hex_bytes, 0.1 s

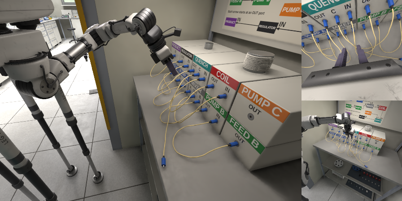R 96 235 572, 53 84 10, 18 0 -98, 31. Base. Camera 454, 0 56 83, 100 0 0

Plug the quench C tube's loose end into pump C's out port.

7328B27D075580B916B8C800800800
